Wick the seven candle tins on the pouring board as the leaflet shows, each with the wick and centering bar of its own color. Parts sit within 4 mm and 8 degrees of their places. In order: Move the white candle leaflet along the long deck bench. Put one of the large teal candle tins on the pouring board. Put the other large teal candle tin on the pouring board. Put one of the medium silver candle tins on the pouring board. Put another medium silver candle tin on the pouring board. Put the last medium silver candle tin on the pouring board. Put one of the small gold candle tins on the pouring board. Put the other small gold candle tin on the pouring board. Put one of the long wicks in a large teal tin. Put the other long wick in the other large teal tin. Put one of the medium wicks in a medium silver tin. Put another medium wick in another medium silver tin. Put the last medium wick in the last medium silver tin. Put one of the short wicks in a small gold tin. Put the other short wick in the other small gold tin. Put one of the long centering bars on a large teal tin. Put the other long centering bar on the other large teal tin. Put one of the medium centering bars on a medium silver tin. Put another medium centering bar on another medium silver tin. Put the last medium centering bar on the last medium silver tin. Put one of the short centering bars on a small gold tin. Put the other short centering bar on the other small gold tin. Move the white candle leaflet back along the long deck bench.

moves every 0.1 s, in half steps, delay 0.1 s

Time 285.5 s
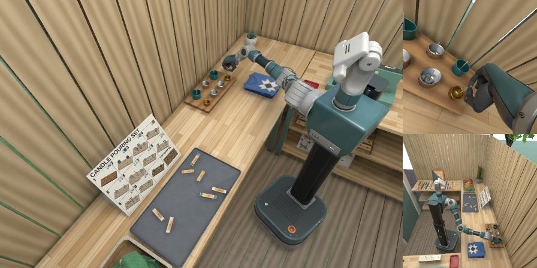C553 R526773591491599506416489554000t517537606i519552608m507543572r490541563l479539557e601730510

hold
hold
hold
R499514496
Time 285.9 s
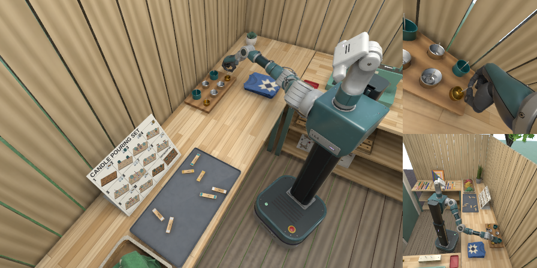C553 R525773590491599506416489554000t517537606i519552608m507543572r490541563l479539557e601730510

R498530494501500502500
R498540494
R500538496
R500528496
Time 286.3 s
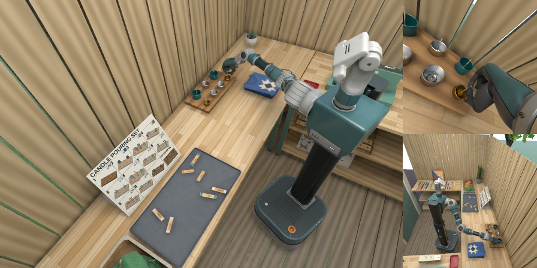C553 R525779590490599506416488554000t517537606i519552608m507543572r490541563l479539557e600732509

R500518496500500500500i500499500
Rt500501500
Rt500499500i500501500
Rt500498500
Rt500497500i500502500
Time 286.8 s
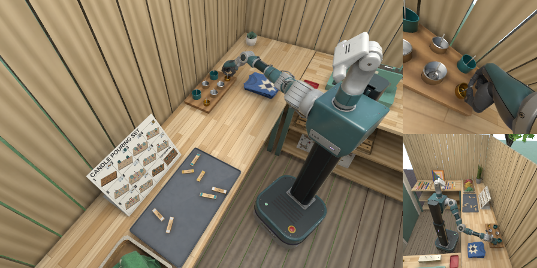C553 R525782590490599506416488554000t517537606i519552608m507543572r490541563l479539557e599734508

R499500496t500497500i499503500
Rt500494502i499508500
Rt500497500i499508500m500500502r500500502l500500501
Rt500499500l500500502
